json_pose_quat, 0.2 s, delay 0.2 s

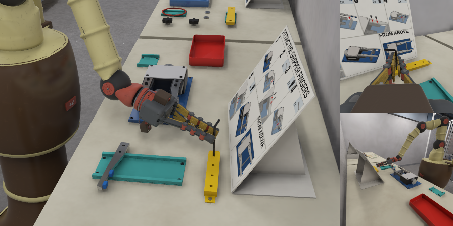R 726 -180 75, 95 -7 -32, -7 -100 0, 4. Base. Camera 984 -1097 691, -32 80 -50, 93 36 -1
{"arm": {"position": [0.726, -0.180, 0.075], "rotation": [0.020, 0.810, -0.028, 0.585], "gripper": 0.004}, "base": [0.000, 0.000, 0.000]}

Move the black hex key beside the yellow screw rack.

{"arm": {"position": [0.725, -0.180, 0.070], "rotation": [0.021, 0.811, -0.028, 0.584], "gripper": 0.000}}
